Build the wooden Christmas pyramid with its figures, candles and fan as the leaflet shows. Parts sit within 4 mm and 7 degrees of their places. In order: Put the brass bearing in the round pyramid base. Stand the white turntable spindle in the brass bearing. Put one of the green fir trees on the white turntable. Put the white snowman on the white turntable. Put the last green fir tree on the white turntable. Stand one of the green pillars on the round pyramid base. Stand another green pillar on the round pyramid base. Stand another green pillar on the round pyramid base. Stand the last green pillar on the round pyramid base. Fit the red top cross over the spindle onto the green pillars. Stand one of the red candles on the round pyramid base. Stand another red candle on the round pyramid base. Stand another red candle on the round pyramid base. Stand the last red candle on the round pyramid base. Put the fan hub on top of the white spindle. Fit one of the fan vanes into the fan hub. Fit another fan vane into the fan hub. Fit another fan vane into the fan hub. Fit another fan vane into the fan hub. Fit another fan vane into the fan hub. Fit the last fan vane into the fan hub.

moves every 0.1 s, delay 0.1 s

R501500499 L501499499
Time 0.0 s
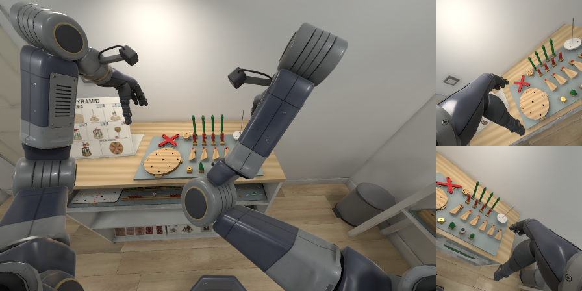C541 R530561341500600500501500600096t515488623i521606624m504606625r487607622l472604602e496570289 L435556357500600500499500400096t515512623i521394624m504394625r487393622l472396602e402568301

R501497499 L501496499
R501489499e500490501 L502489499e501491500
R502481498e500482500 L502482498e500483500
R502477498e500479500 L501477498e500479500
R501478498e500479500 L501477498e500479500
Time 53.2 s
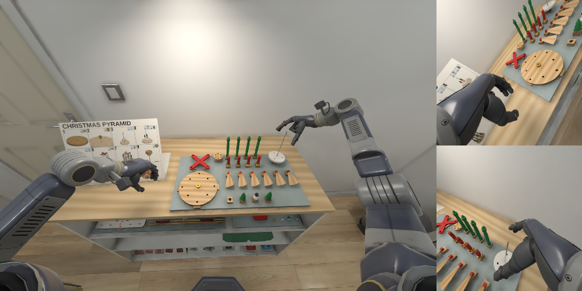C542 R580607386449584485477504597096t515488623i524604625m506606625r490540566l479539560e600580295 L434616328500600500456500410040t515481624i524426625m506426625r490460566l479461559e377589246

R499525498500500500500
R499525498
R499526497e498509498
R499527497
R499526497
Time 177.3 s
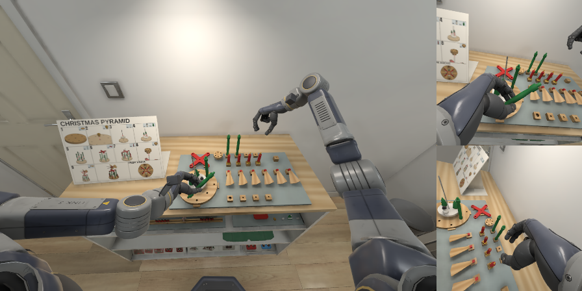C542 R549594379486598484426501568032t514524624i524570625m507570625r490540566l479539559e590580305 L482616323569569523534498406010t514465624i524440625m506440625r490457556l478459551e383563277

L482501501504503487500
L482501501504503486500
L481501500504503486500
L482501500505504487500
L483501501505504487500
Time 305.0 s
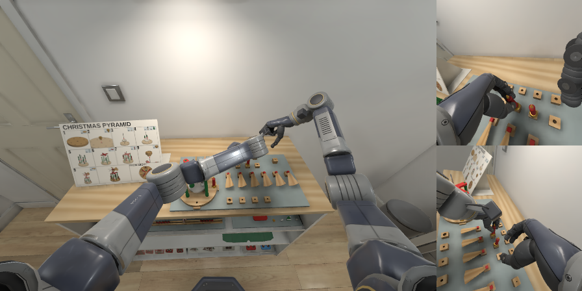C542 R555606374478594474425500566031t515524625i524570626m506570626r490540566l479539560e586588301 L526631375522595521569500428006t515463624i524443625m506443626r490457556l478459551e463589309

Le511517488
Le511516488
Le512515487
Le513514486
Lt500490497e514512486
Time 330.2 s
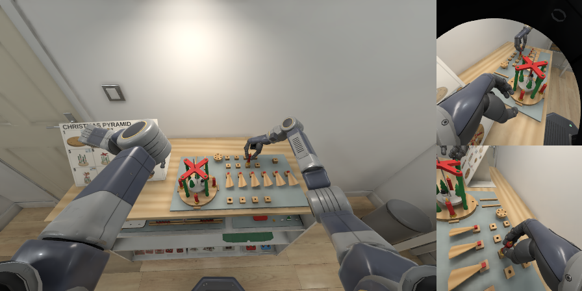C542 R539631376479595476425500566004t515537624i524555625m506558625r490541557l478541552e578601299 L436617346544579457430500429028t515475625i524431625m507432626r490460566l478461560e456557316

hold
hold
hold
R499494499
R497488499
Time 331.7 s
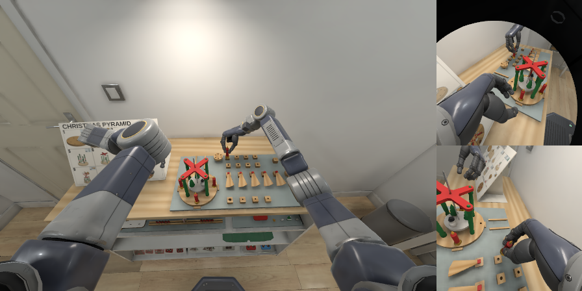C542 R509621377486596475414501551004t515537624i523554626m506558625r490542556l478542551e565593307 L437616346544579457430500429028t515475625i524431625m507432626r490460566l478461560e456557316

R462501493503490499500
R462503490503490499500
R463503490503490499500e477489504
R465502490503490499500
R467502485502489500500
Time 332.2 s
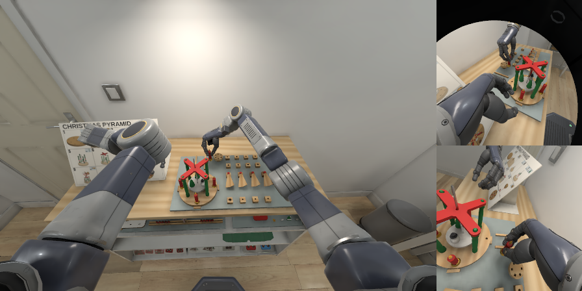C542 R488623374492597477406501534004t515537624i523554626m506558625r490542556l478542551e551588310 L437616346544579457430500429028t515475625i524431625m507432626r490460566l478461560e456557316

R470502481500489501500
R480503479497491502500
R490507479495494502500
R498510484496497502500
R501509490498498502500
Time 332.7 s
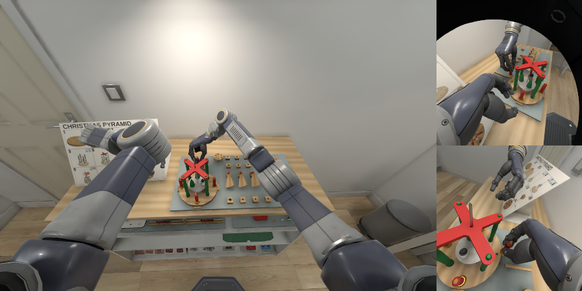C542 R476626364494596472402499518004t515537624i523554626m506558625r490542556l478542551e543588310 L437616346544579457430500429028t515475625i524431625m507432626r490460566l478461560e456557316

R502507494
R501505496
hold
hold
hold
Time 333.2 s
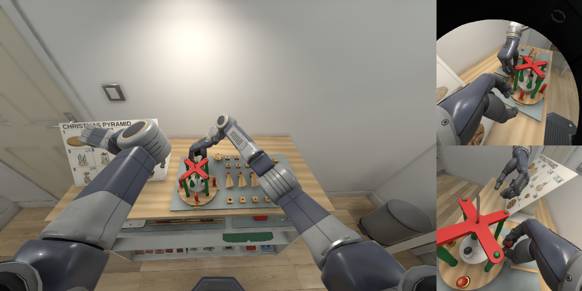C542 R476629362493595471401498517004t515537624i523554626m506558625r490542556l478542551e543591309 L437616346544579457430500429028t515475625i524431625m507432626r490460566l478461560e456557316

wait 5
R502500498
hold
hold
hold
R501500498
R500501498
R500503498
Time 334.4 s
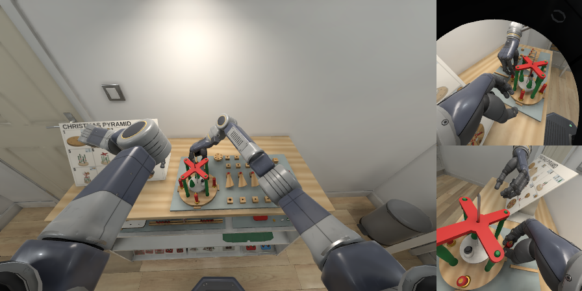C542 R476630362493595471401498517004t515537624i523554626m506558625r490542556l478542551e543591309 L437616346544579457430500429028t515475625i524431625m507432626r490460566l478461560e456557316

R500504498
R500503498
R501501498
R501500498
hold
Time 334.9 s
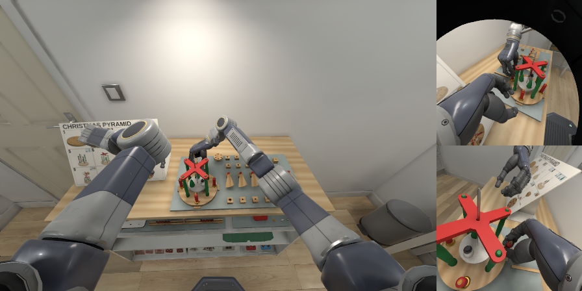C542 R476632362493595471401498517004t515537624i523554626m506558625r490542556l478542551e543592308 L437616346544579457430500429028t515475625i524431625m507432626r490460566l478461560e456557316

hold
hold
hold
R501499499
R502500499
R502500499
hold
R501499499
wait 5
R501500498
R501501498t501516494i499492496m499489495r499501500
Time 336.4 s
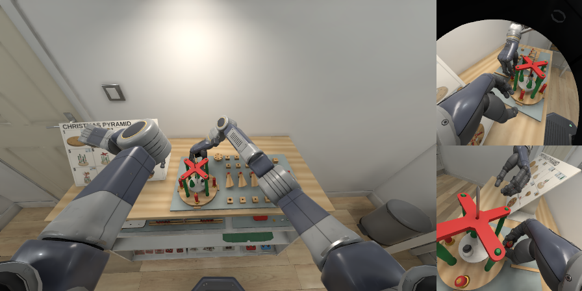C542 R476632362493595471401498517004t515537624i523554626m506558625r490542556l478542551e543592309 L437616346544579457430500429028t515475625i524431625m507432626r490460566l478461560e456557316

R501501498
R501502498
R501502498
R501502498
R501503498
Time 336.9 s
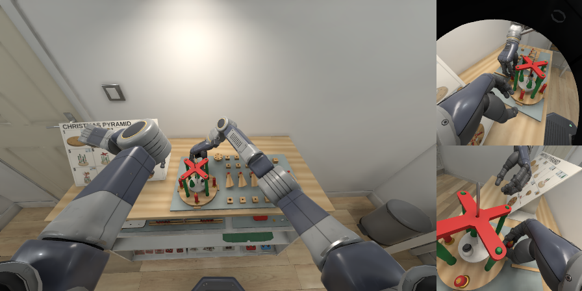C542 R476633362493596471401498517003t515538624i524553624m505558625r490543556l478542551e543592308 L437616346544579457430500429028t515475625i524431625m507432626r490460566l478461560e456557316

R501503498i498495498
R501503498
R502502498
R502502498
R502503498
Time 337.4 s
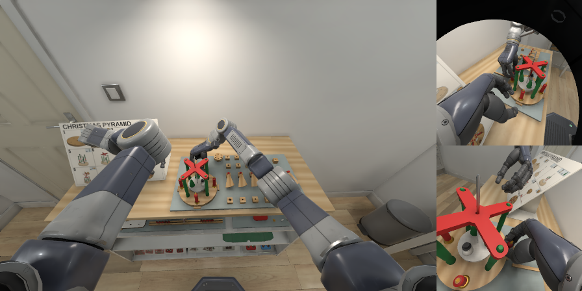C542 R476635362493596471401498517003t515538624i524553625m505558625r490543556l478542551e543593308 L437616346544579457430500429028t515475625i524431625m507432626r490460566l478461560e456557316

R501503498
R501499498
hold
hold
hold
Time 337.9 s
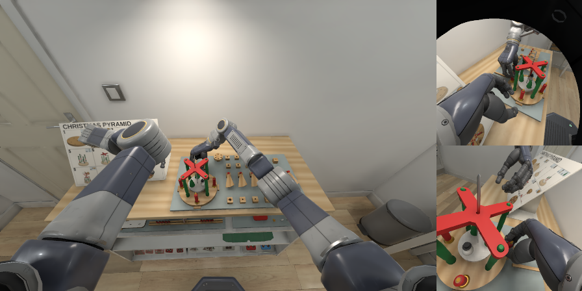C542 R476635362493596471401498517003t515538624i524553625m505558626r490543556l478542551e543593308 L437616346544579457430500429028t515475625i524431625m507432626r490460566l478461560e456557316

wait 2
Rt500508497i499497499m500493497
Rt500501500i500499500m500499500
Rt500499500i500501500m500501500
Rt500498500i500503500m500503500
Rt500497500i500504500m500504500
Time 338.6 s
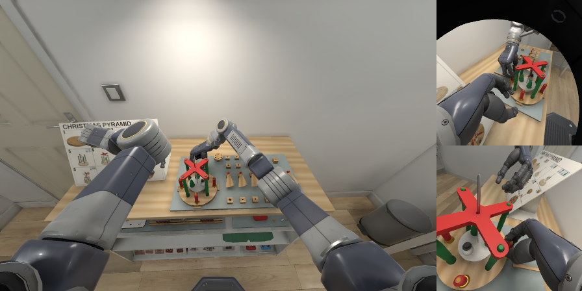C542 R476635362493596471401498517005t514536624i524554625m505559626r490543556l478542551e543593308 L437616346544579457430500429028t515475625i524431625m507432626r490460566l478461560e456557316

Rt500493500i500510500m500507500r500499502l500499501
Rt500490500i500513500m501509500r500497503l500498504
Ri500510500m501505499r500498506l501497504
Rr500499504l501499505
Rt501499500r500500503
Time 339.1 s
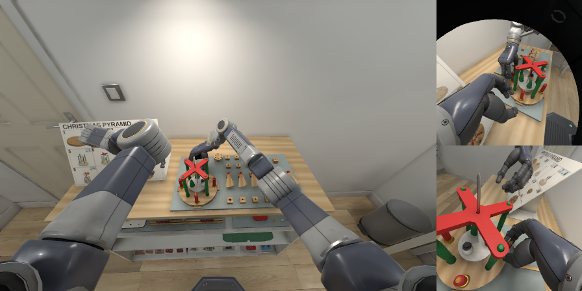C542 R476635362494595471401498517026t514527624i524567625m506569625r490540559l478540554e543593308 L437616346544579457430500429028t515475625i524431625m507432626r490460566l478461560e456557316

Rr500500502l500500503
Rr500500502
Rr500500502l500500502
Rr500500502
Rr500500502
R501497499l501500501
R502493500
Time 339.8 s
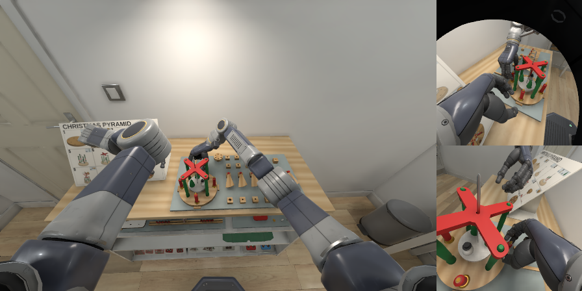C542 R476635362494595471401498517027t515526624i524568625m506568625r490540565l478540559e543593308 L437616346544579457430500429028t515475625i524431625m507432626r490460566l478461560e456557316

R501488501
R501482503
R501479504
R503481504
R506483507501503499500t500495500i499505500m500505500
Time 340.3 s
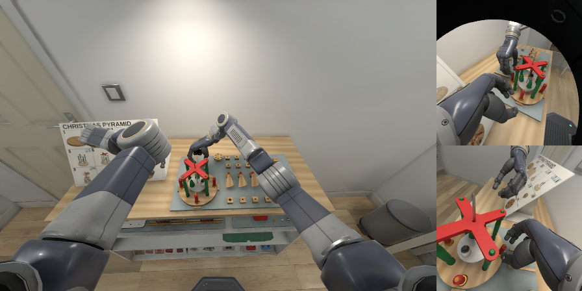C542 R476628364493596471401498517027t515526624i524568625m506568625r490540566l479539560e542588310 L437616346544579457430500429028t515475625i524431625m507432626r490460566l478461560e456557316

R510484512505507498500
R515487517508510497500t500492500i500507500m500507500
R519493519509512496500t500493500i500507500m500507500
R521498520509512496500t500493500i500506500m500506500
R523504520509510497500t500493500i500506500m500506500
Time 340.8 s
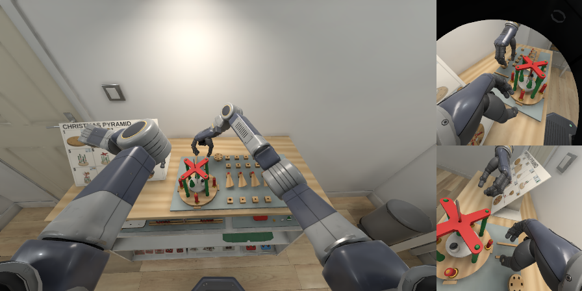C542 R484621374495599484406501533045t515517624i524577625m506577625r490540566l479539560e549588310 L437616346544579457430500429028t515475625i524431625m507432626r490460566l478461560e456557316

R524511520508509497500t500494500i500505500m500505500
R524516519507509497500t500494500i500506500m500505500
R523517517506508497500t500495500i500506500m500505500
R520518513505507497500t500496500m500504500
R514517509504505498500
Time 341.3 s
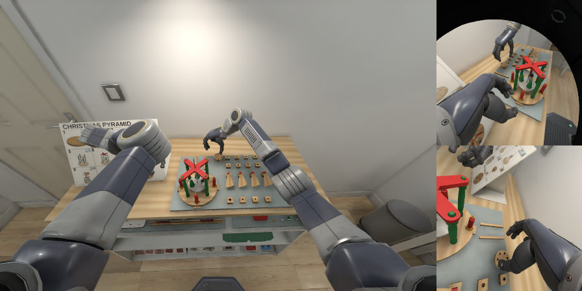C542 R495627385499600496412501548061t515509624i524585625m506584625r490540566l479539560e554592309 L437616346544579457430500429028t515475625i524431625m507432626r490460566l478461560e456557316

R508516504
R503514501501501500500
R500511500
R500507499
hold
